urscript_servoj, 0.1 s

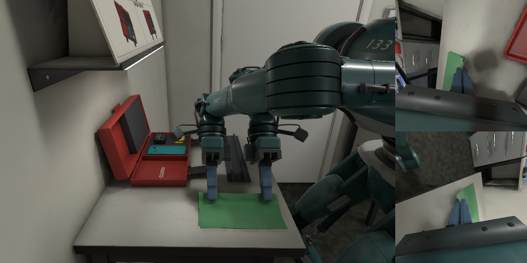R joints 69 12 -88 106 -112 55 -85, 340 159 25, 0 63 -78, 1 78 63, 2. L joints 96 13 -115 88 85 -104 -107, 460 157 24, 0 63 -78, 0 -78 -63, 2. Torso joints 307. Base. Camera 479 592 378, 2 -91 -42, -100 -2 -1
servoj([1.2126, 0.2024, -1.5290, 1.8506, -1.9632, 0.9597, -1.4892]) # right
rq_move(250) # right
servoj([1.6692, 0.2323, -2.0096, 1.5368, 1.4854, -1.8132, -1.8687]) # left
rq_move(250) # left
set_torso([0.307])
set_base([0.000, 0.000, 0.0000])

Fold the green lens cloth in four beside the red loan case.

servoj([1.2133, 0.2025, -1.5282, 1.8512, -1.9625, 0.9606, -1.4889]) # right
rq_move(218) # right
servoj([1.6709, 0.2328, -2.0084, 1.5378, 1.4865, -1.8148, -1.8691]) # left
rq_move(218) # left
